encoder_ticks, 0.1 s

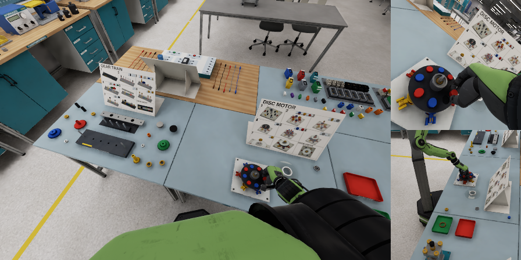R joints -39 42 103 -37 59, 268 -404 84, -2 -1 -100, 91 -42 -1, 12, tips 15 34 124, 24 61 125, 7 61 125, -10 43 56. Torso joints 911. Base. Head -10 56. Camera 119 -13 854, 55 -10 -83, -18 -98 0
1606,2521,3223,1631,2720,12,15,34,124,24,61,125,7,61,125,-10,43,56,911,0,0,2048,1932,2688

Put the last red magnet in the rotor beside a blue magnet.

1591,2518,3226,1654,2714,0,16,46,121,22,54,123,6,56,123,-10,42,56,911,0,0,2048,1932,2688
